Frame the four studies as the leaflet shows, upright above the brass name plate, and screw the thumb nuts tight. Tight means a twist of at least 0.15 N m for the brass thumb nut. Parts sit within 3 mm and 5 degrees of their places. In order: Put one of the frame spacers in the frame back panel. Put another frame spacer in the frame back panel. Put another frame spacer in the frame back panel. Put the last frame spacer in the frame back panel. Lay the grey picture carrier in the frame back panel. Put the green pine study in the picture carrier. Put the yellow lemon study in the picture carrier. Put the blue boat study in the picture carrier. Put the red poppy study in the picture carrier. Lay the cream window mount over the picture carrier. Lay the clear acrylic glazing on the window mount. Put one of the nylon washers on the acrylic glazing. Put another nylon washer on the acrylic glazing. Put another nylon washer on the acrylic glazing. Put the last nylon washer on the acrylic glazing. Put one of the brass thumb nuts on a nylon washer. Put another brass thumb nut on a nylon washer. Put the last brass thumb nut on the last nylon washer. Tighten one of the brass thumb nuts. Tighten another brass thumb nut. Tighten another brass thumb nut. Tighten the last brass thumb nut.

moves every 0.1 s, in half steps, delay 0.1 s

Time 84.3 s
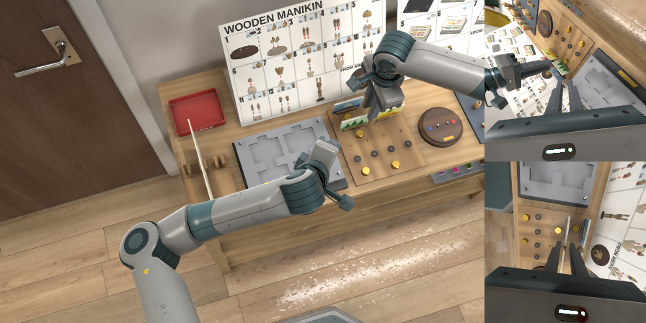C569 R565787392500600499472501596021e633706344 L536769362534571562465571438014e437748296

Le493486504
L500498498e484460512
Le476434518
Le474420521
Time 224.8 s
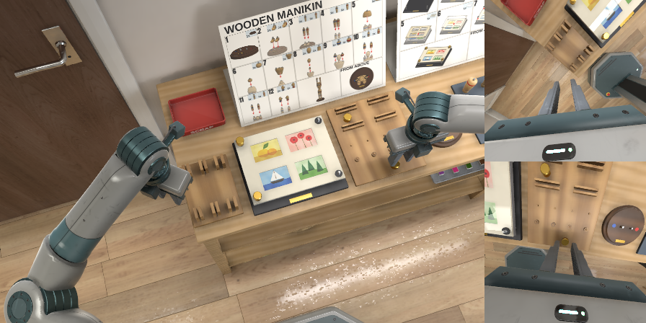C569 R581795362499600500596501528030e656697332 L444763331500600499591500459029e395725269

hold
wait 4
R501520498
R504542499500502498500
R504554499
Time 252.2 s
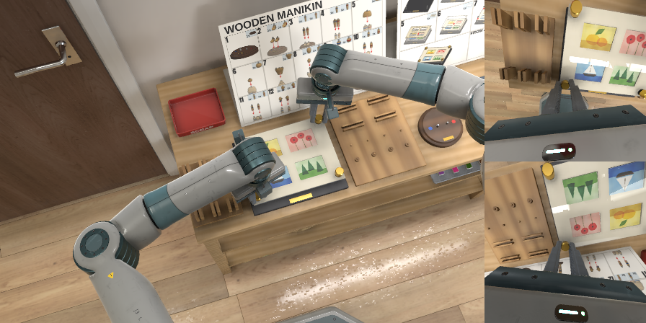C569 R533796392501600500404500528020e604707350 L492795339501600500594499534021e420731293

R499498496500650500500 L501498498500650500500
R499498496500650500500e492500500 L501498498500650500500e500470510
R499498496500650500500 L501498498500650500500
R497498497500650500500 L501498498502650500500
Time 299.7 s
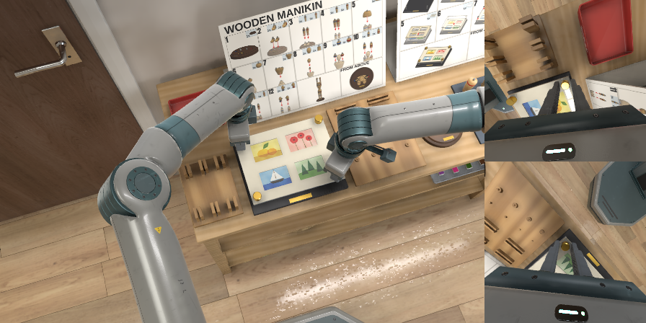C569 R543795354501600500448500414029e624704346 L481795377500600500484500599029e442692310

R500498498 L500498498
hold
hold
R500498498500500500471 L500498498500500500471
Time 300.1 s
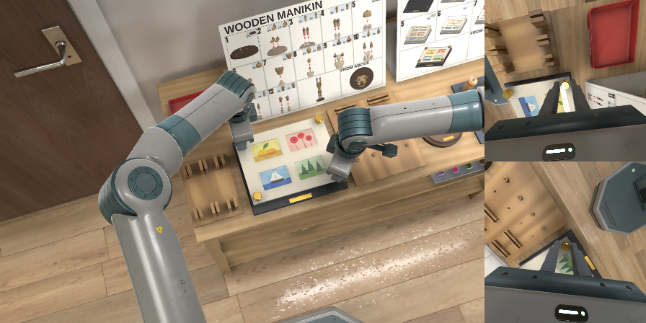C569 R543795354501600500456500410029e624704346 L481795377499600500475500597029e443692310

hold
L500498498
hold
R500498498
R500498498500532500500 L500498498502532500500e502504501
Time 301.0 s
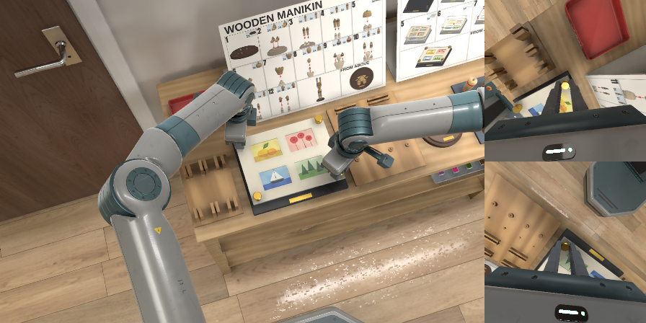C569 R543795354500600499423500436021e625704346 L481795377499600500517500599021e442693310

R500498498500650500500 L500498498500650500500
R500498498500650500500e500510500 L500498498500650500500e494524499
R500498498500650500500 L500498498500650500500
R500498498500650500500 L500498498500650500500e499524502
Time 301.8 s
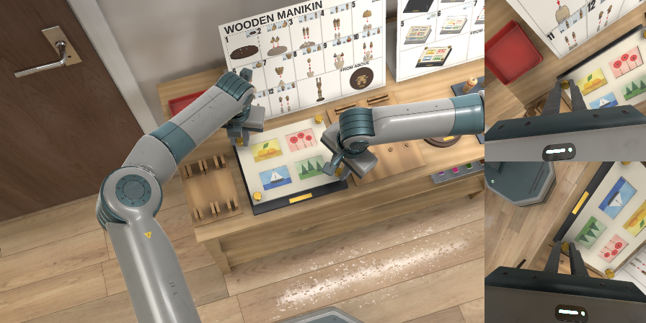C569 R544796354499600500442500582021e626708346 L481795377500600500597500475021e438699308

R498498499500652500500 L501498498500652500500
R498498499500652500500 L501498498500652500500e502518501
R498498499500650500500 L501498498500652500500
R498498499500650500500e498510500 L501498498500650500500e503514503
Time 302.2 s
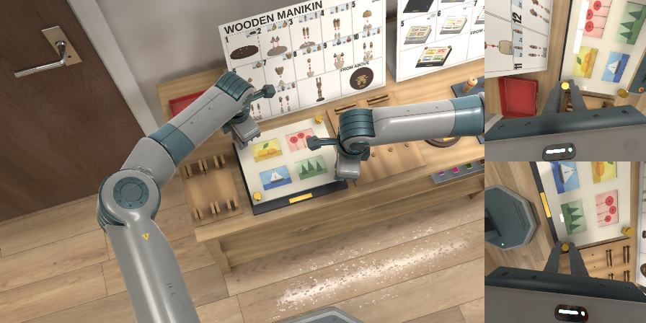C569 R544796354500600500532500595021e626710346 L481796377500600500537500407021e438701308

R498498499500650500500 L501498498500650500500
R498498499500650500500 L501498498500650500500e505516503
R498498499500650500500 L501498498500650500500
R500498498500650500500 L501498498500650500500e502514500
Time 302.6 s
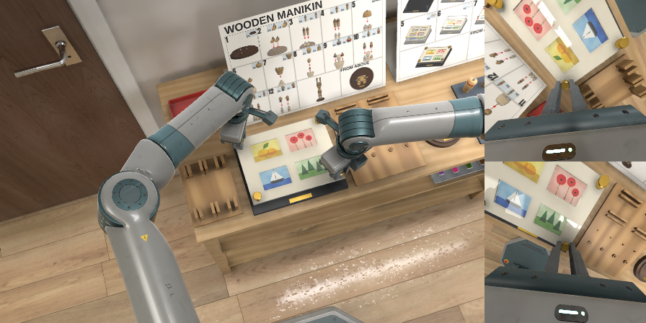C569 R544796354500600500587500550021e627711345 L481796377500600500466500406021e437703308

R500498500502650500500 L501498498500650500500
R500498500502650500500e498516499 L501498498500650500500e505512505
R500498500502652500500 L501498498500652500500
R500498498500652500500 L501498498500652500500e504510501
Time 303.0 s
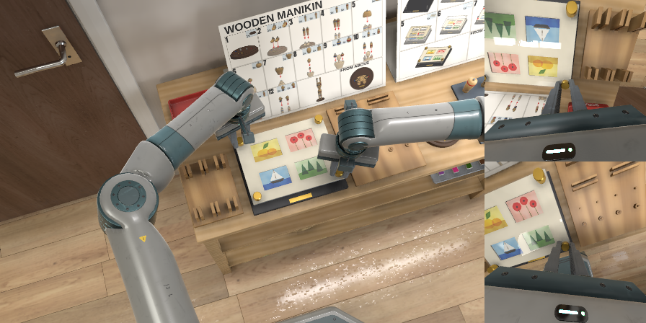C569 R543796354500600500592500460021e627714345 L481796377500600500404500471021e437704308

R500498498500626500500 L501498498500626500500
R500498498500582500500 L501498498500582500500
hold
hold
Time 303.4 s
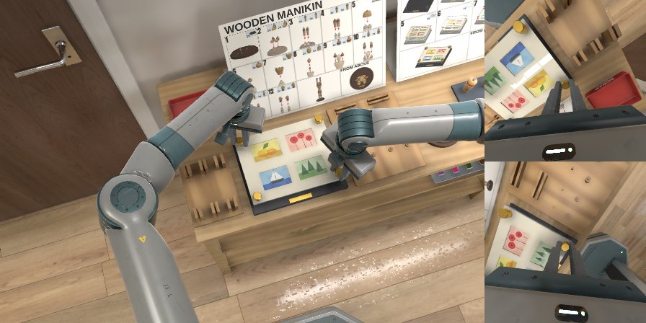C569 R543796354500600500559500419021e627716345 L481796377500600500403500524021e436705307

hold
hold
hold
R500498498500500500514 L501498498500498500514
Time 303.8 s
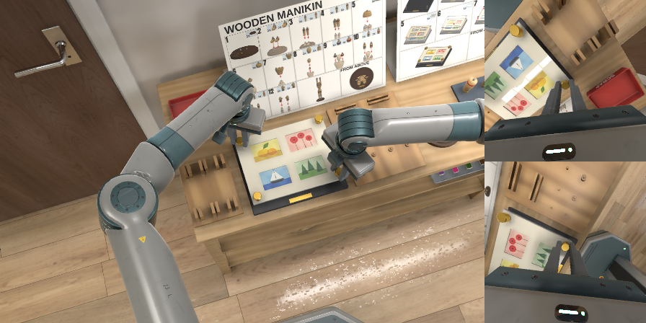C569 R543796354500600500556500417021e627716345 L481796377500600500404500528021e436705308

R500498498500500500508 L501498498500498500508
hold
hold
R500498498500474500500e496496501 L497498497500476500500
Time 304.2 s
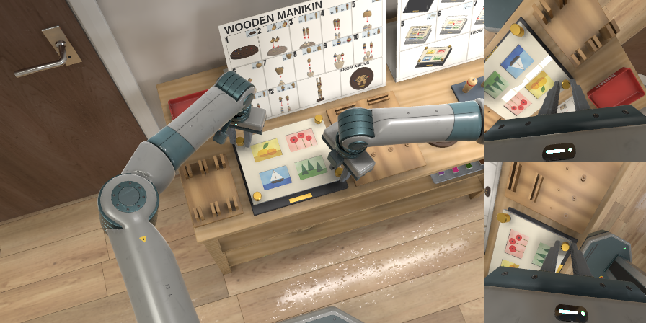C569 R544796354500600500556500417029e627716345 L481796377500600500404500527029e437705308

R500498498500430500500 L497498497500432500500
R500498498500390500500e495484503 L499498496500390500500e505498503
R500498498500366500500 L500500498500364500500
R500498498500356500500 L500498498500354500500e507496503
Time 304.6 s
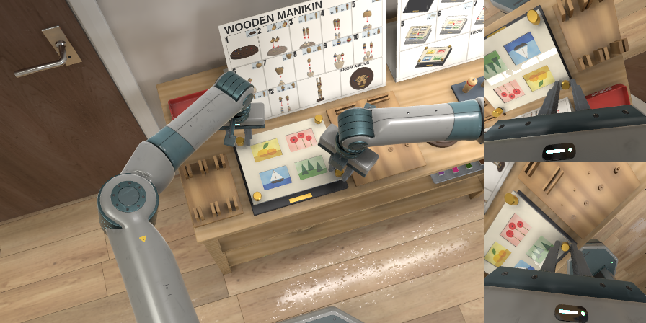C569 R543796354500600500588500452029e627714345 L481796377500600500402500480029e437705308

R500498498500352500500 L500498498500352500500
R500498498500350500500e497486503 L500498498500350500500e509492504
R500498498500350500500 L499498496500350500500
R500498498500348500500 L500498498500350500500
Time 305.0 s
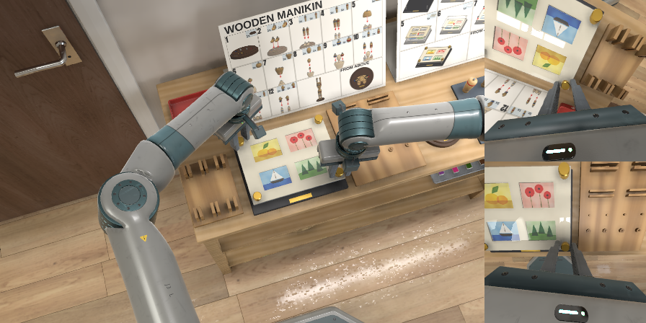C569 R543796354500600500598500522029e627713345 L481796377500600500440500420029e437704308

R500498498500350500500e497484503 L500496498500350500500e508494506
R500498498500350500500 L500498498500350500500
R500498498500350500500 L500496498500350500500e512492505
R500498498500350500500 L501498496500350500500
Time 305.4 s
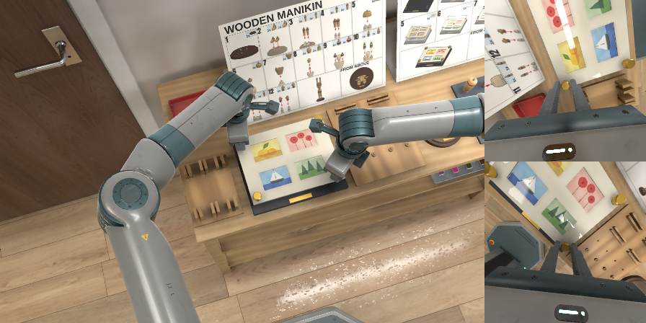C569 R543796355500600500540500591029e626710346 L481796377500600500528500404029e437702308

R500498498500350500500 L499498496500350500500e512492505
R500498498500350500500 L500498498500348500500
R500496498500350500500e492490502 L500498498500348500500e515486505
R500498498500348500500 L500498498500350500500
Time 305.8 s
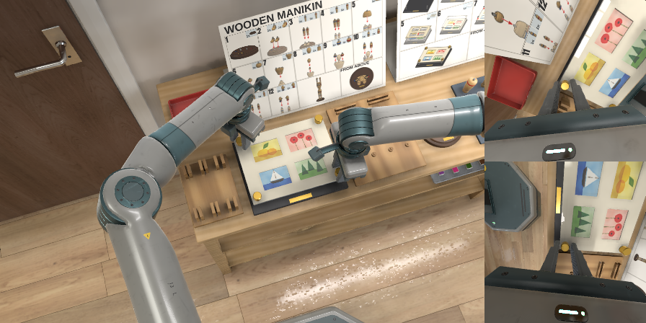C569 R543796354500600499460501592029e626708346 L481796377500600500590500457029e439700308

R500498498500348500500e490488502 L500498498500350500500
R500498498500350500500 L499498496500350500500
R500498498500350502500 L500496498502350500500
R500498498500350502500e495490503 L499500496500350500500
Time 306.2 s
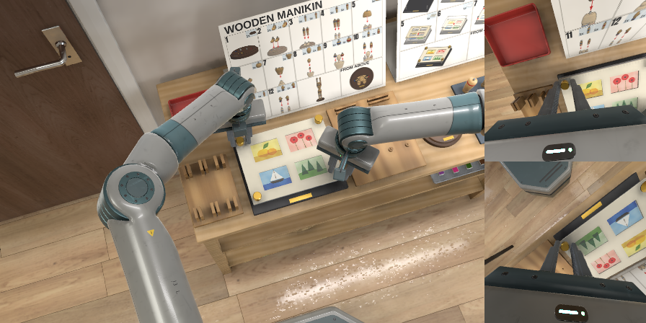C569 R543796354500600499409501541029e625707346 L481796377500600500596500527029e440697309

R500498498500350502500 L500498498502350500500e514492505
R500496498500350500500 L500498498500350500500
R501496498500350500500 L500494498502350500500e515480505
R501498496500350500500 L499498496500350498500
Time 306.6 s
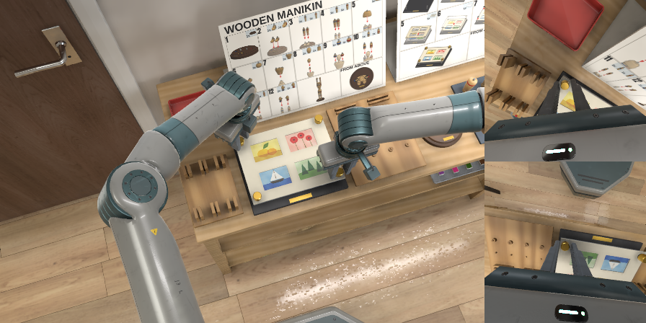C569 R543796354500600499413500451029e625704346 L481796377499600500535500594029e441694309

R501500498500366500500 L499498496502366500500
R500498498500410500500 L500496498500408500500e511494502
R500498498500452500500 L500498498500452500500
hold
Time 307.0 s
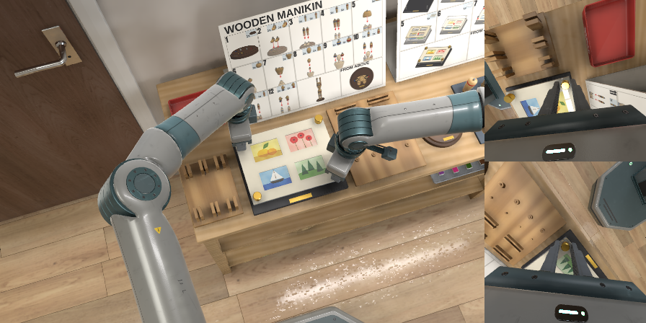C569 R544796354500600500454500411029e624704346 L481796377500600500477500597029e443692310

L500498498
hold
hold
R500498498500500500471 L499498496500500500471
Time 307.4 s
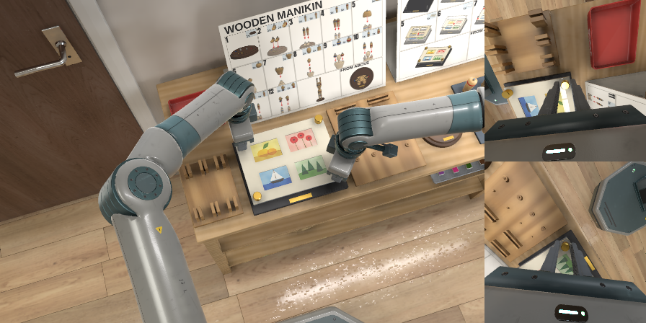C569 R544796354500600500456500410029e624704346 L481796377500600500475500597029e443692310

hold
hold
hold
R500498498502518500500 L500498498500518500500
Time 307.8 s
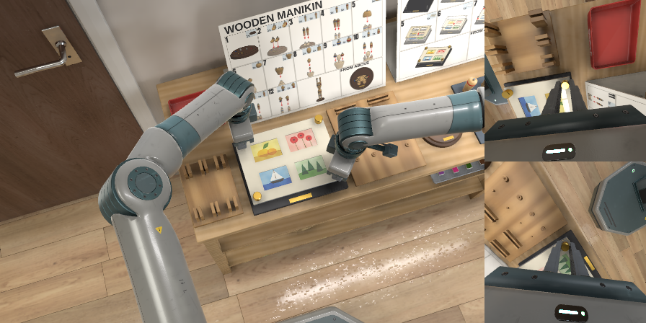C569 R544796354500600499456500410021e624704346 L481796377500600500475500597021e443692310

R500498498502560500500e496498499 L500498498500560500500e502512501
R500498498502604500500 L500498498500602500500
R500498498500632500500 L500498498500632500500
R500498498500644500500 L500498498500644500500e494526499
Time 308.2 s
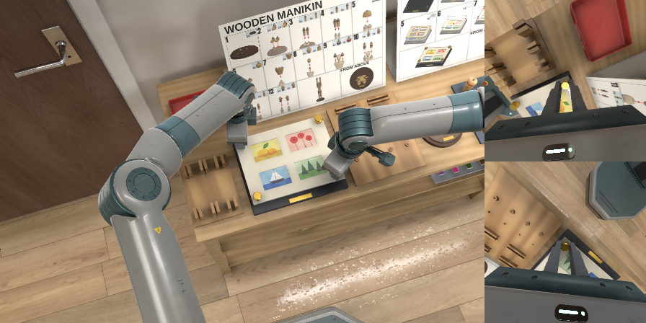C569 R544796354500600499428500430021e625704346 L481796377500600500509500600021e442693310

R500498498500648500500 L500498498500648500500
R500498498500650500500e498510500 L500498498500650500500e496524501
R500498498500650500500 L500498498500650500500
R500498498500650500500 L500498498500650500500e496522499
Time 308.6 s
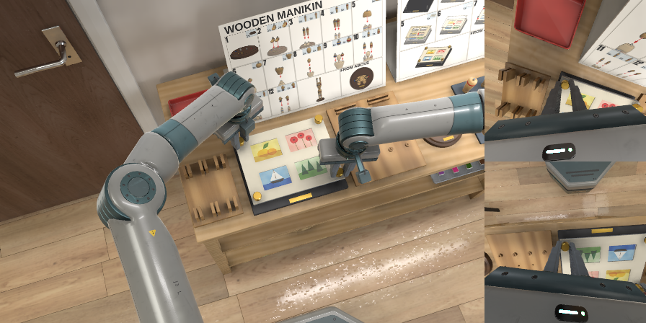C569 R543796354500600499401500515021e625706346 L481796377500600500585500553021e440697309

R500498498500650500500 L500498498500650500500
R500498498500650500500 L500498498500650500500e500520502
R500498498500650500500e500510500 L500498498500650500500
R500498498500650500500 L502498500500650500500
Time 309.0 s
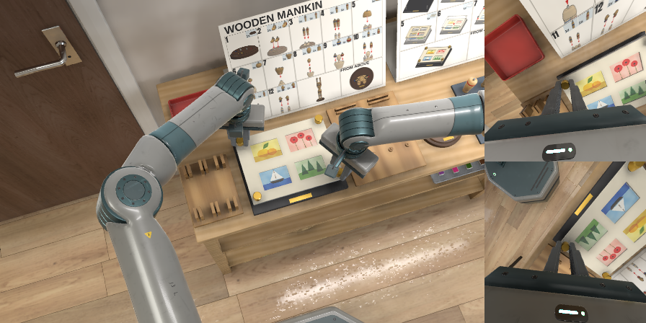C569 R543796354499600500444500583021e626708346 L481796377500600500596500473021e439699308

R500498498500650500500 L502498500500650500500e500516498
R500498498500650500500 L502498500500650500500
R500498498500652500500 L501498498500650500500
R500498498500652500500 L501498498500652500500e500516500
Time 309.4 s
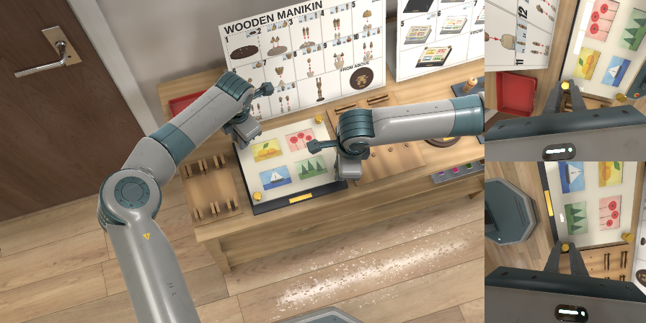C569 R543796354499600500513500599021e626709346 L481796377500600500554500416021e438701308

R500498498500650500500 L501498498500652498500
R500498498500650500500e496516499 L501498498500652498500e500512502
R500498498500650500500 L501498498500650498500
R500498498500650500500e496510501 L501498498500650500500
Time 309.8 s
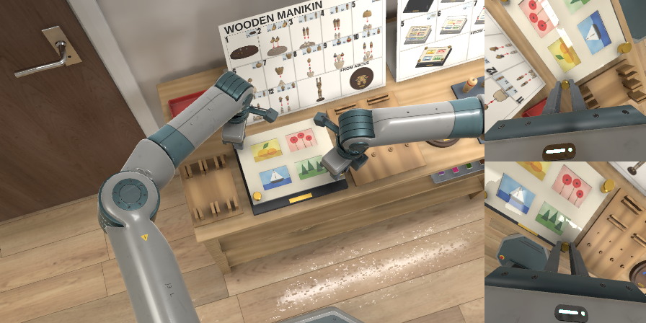C569 R543796354500600500582500557021e627712345 L481796377500600500474500403021e437703308

R500498498500650500500 L501498498500650500500e504514501
R500500498500650500500 L501498498500650500500
R500500498500650500500 L501498498500650500500e504512501
R500500498500652500500 L501498496500650500500
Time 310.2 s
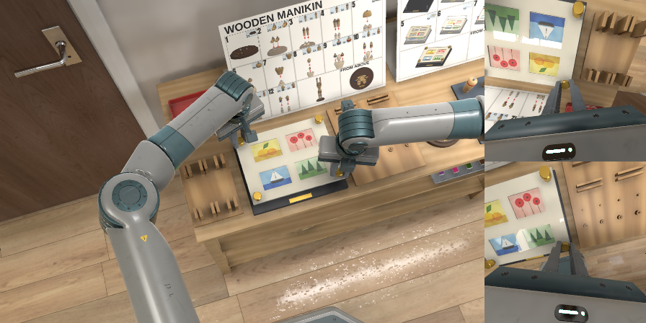C569 R544796354500600500595500468021e627714345 L481796377500600500407500463021e437705308

R500500498500640500500 L501498496500640500500e502510500
R500500498500600500500 L501498496500600500500
R500498498500556500500 L501498496500556500500
hold
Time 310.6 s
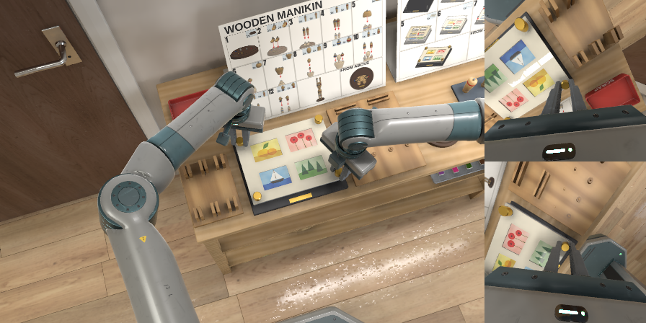C569 R544796354500600500561500421021e627716345 L481796377500600500402500521021e437705308

hold
hold
hold
R500498498500500500514 L501498496500500500514
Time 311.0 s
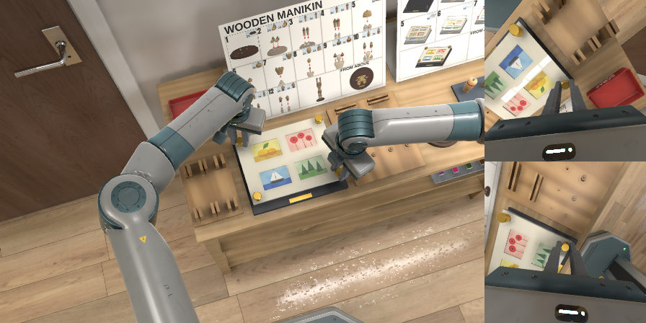C569 R544796354500600500556500417021e627716345 L481796377500600500404500527021e437706308

R500498498500500500508 L501498496500500500508
hold
hold
hold
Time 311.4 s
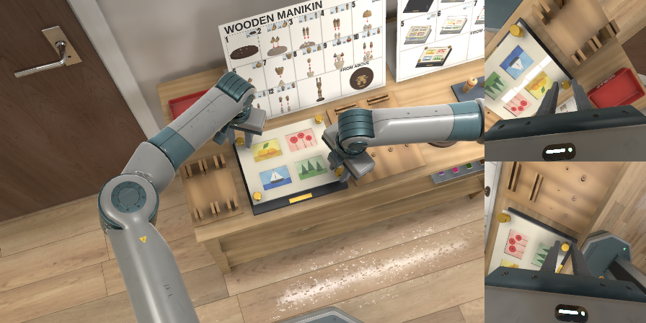C569 R544796354500600500556500417029e627716345 L481796377500600500404500528035e437706308

L500498498500498500504
hold
hold
R500498498500490500500 L500498498500490500500
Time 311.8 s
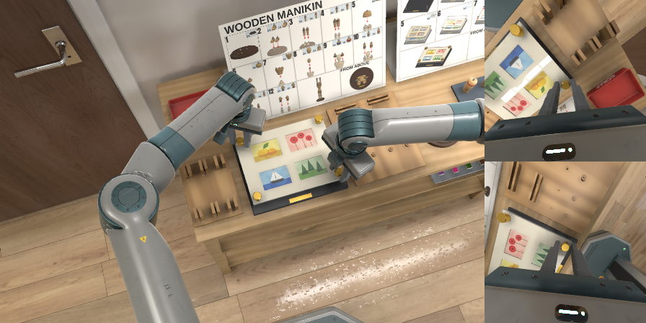C569 R544796354500600500556500417029e627716345 L481796377500600500404500527029e437706308

R500498498500450500500 L500498498500450500500
R500498498500406500500e495488503 L500498498500406500500e508500500
R500498498500372500500 L500498498500372500500
R500498498500356500500 L500498498500358500500e506492501
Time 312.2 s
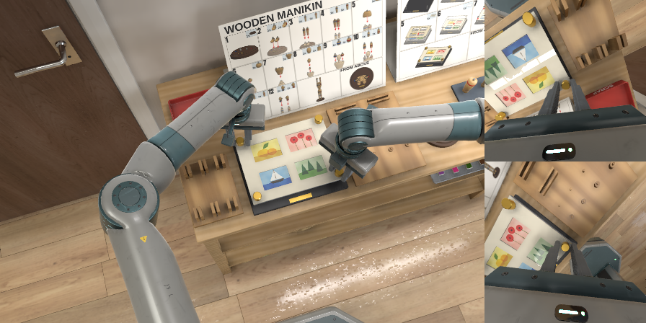C569 R543796355500600500584500445029e627715345 L481796377500600499401500487029e437705308

R500500498500352500500 L500498498500352500500
R500498498500350500500e495484503 L500498498500350500500
R500498498500350500500 L499498496500350500500e504496501
R500498498500350500500 L499498496500350500500
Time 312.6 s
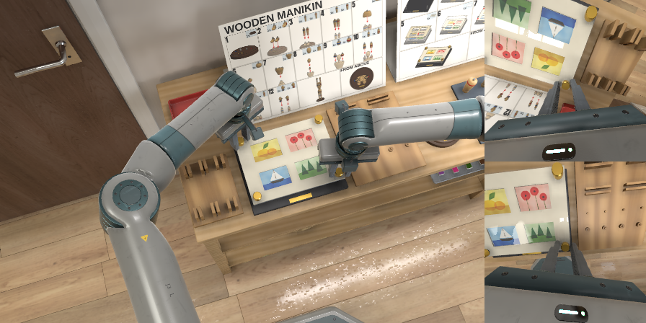C569 R544796354500600500599500514029e627713345 L481796377500600500434500425029e437704308

R500498498500350500500 L499498496500350500500e507490503
R500498498500350500500 L500498498500350500500
R500498498500350500500 L500498498500350500500
R500498498500350500500e495486503 L500498498500350500500e508494506
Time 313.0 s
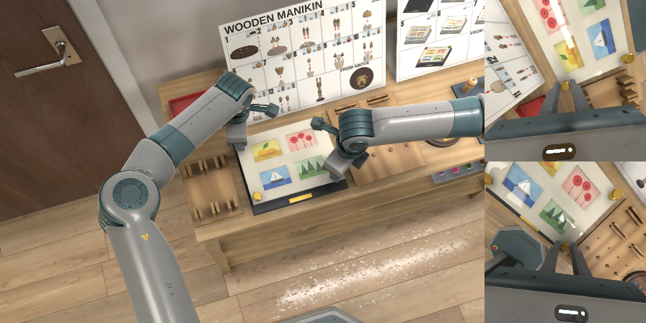C569 R543796354500600500548500588029e626711346 L481796377500600500521500402029e437702308

R500498498500350500500 L500498498500350500500
R500496498500350500500 L500496498500350500500e514490507
R499498496500350500500 L500498498500350500500
R500498498500350500500e492490502 L500496498500350500500
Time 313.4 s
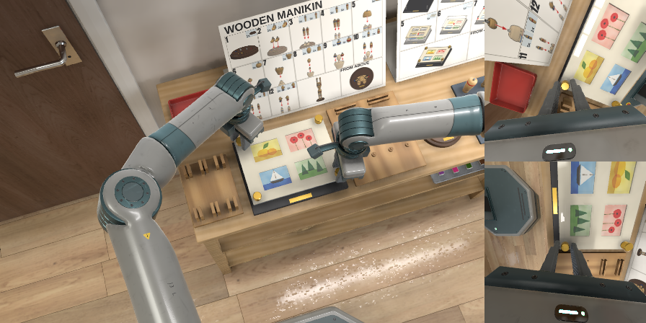C569 R543796354500600499477501597029e626709346 L481796377500600500580500440029e438701308

R500498498500350500500 L497498497500350500500
R500498498500350500500 L499496496500350500500
R500500498500350502500e495490503 L499500496500348500500e511492504
R500498498500348502500 L500498498500348500500
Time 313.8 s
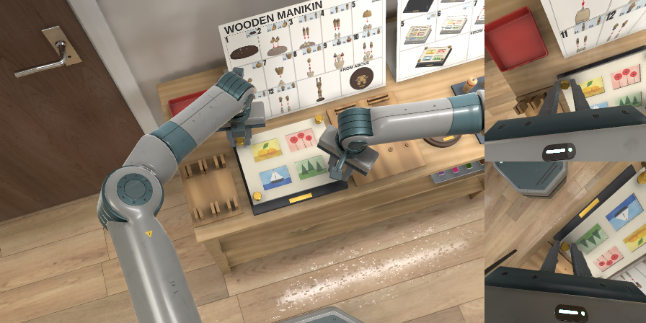C569 R543796354500600499408501540029e625707346 L481796377500600500596500529029e439698309

R500496498500348502500 L500498498500350500500e518486506
R501496498500350500500 L500496498500350500500
R500496498500350500500 L500496498502350500500
R500498498500350500500e492490502 L499498496502350500500e514488505
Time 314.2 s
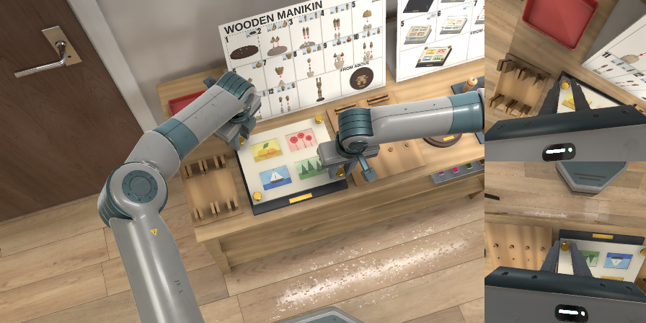C569 R543796354500600499409500459029e625705346 L481796377500600500543500590029e441695309

R500498498500354500500 L499498496500354500500
R500498498500392500500 L500498498500392500500
R500498498500436500500 L500498498500436500500
R500498498
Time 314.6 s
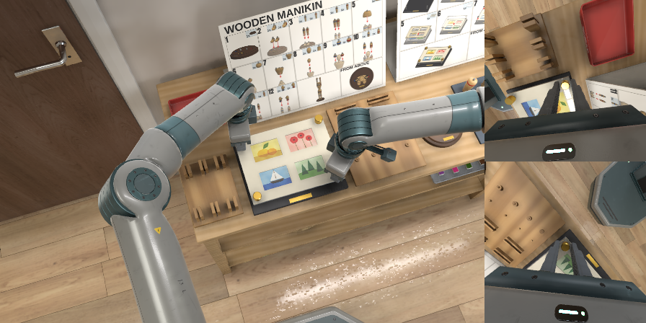C569 R544796354500600499450500413029e624704346 L481796377500600500482500598029e442693310

hold
hold
hold
R500498498500500500471 L500498498500500500471
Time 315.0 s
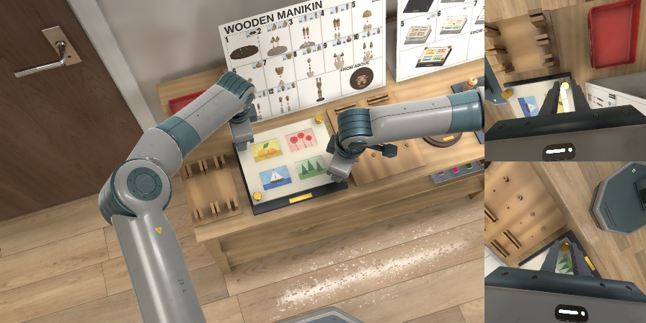C569 R544796354500600500456500410029e624704346 L481796377500600500475500597029e443693310

hold
hold
hold
R500498498500506500500 L500498498502506500500
R500498498502542500500 L500498498502542500500e500508502
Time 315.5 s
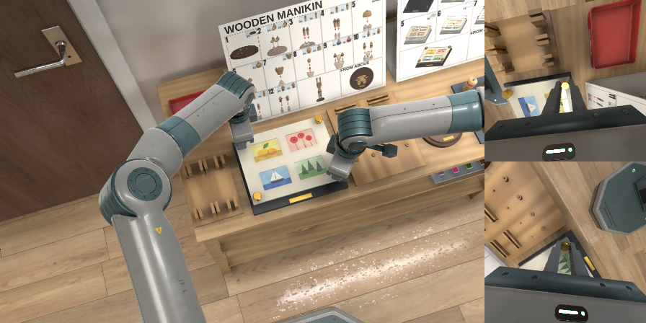C569 R544796354500600499456500410021e624704346 L481796377500600499475501597021e443693310

R500498498502588500500 L500498498500586500500
R500498498502624500500 L500498498500622500500
R500498498500640500500e500510500 L500498498500640500500e493522497
R500498498500646500500 L500498498500648500500
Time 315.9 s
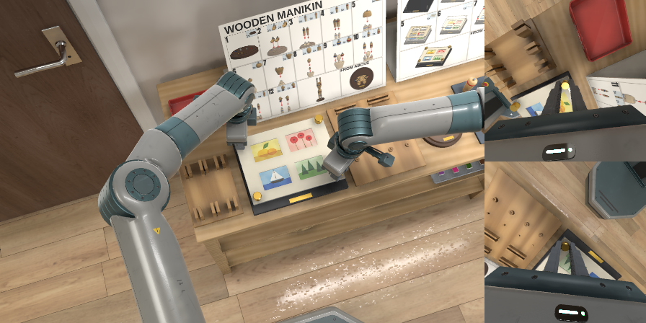C569 R544796354500600499421500439021e625705346 L481796377499600500521500598021e441695309

R500498498500648500500 L500498498500650500500e496522499
R500498498500650500500 L500498498500650500500
R500498498500650500500e500510500 L500498498500650500500e493522497
R500498498500650500500 L500498498500650500500
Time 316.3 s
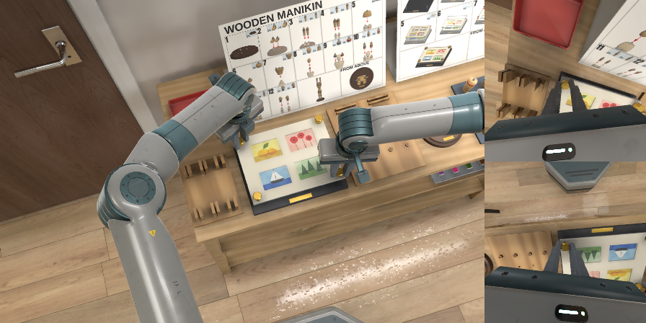C569 R544796354500600499401500516021e625707346 L481796377500600500586500551021e439698309

R500498498500650500500 L500498498500650500500e500520502
R500498498500652500500 L500498498500650500500
R500498498500652500500e498510500 L501498498500650500500e501518504
R500498498500650500500 L502498500500650500500
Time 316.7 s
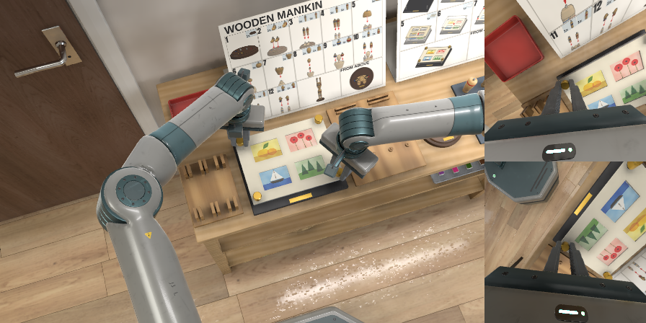C569 R544796354499600499437500578021e626708346 L481796377500600500598500481021e438699308

R500498498500650500500 L501498498500652500500e502518501
R500498498500650500500 L501498498500652500500
R500498498500650500500 L501498498500652500500e502516501
R500498498500650500500 L501498498500650500500
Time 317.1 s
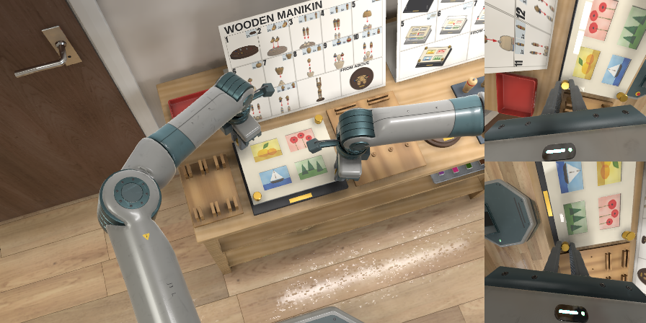C569 R544796354499600500525500597021e627710346 L481796377500600500543500410021e438702308

R500498498500650500500e494516499 L501498498500650500500e500512502
R500498498500650500500 L501498498500648500500
R500498498500644500500e494514499 L501498498500644500500
R500498498500636500500 L501498498500636500500
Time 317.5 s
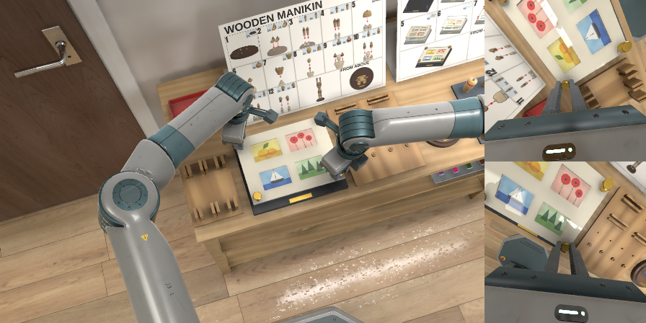C569 R544796354500600500588500547021e627712345 L481796377500600500463500407021e437704308

R500498498500626500500 L501498498500626500500
R500498498500620500500e496510501 L501498498500620500500e507512503
R500498498500612500500 L501498498500612500500
R500498498500602500500 L501498496500602500500
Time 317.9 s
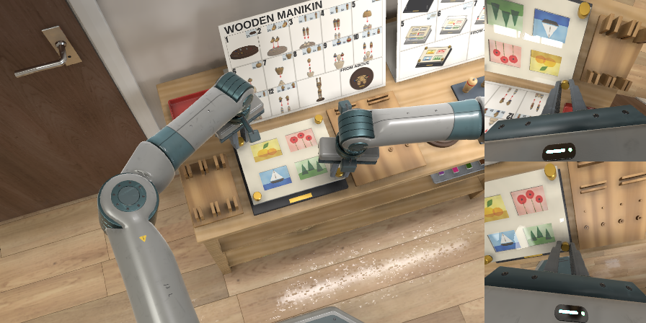C569 R544796354500600500598500479021e627714345 L481796377500600500412500452021e437705308

R500498498500588500500 L501498498500590500500
R500498498500576500500 L501498498500576500500e507504503
R500498498500562500500 L501498498500562500500
R500500498500550500500 L501498498500550500500
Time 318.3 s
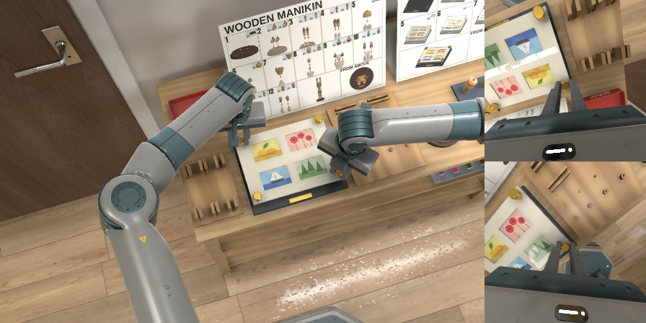C569 R544796354500600500577500436021e627715345 L481796377500600500400500499021e437705308

R500500498500538500500 L501498498500538498500
R500500498500530500500 L501498498500528498500
R500500498500522500500 L501498498500522498500
R500498498502516500500 L501498498500516500500
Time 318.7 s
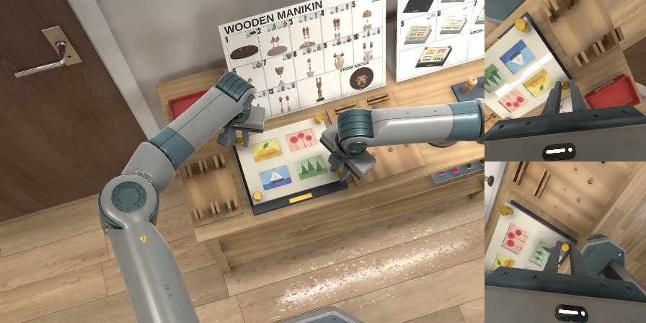C569 R543796354501600500563499423021e627716345 L481796377500600500402500518021e437706308

R500498498502512500500 L501498498500512500500
R500498498500510500500 L501498498500510500500
hold
hold
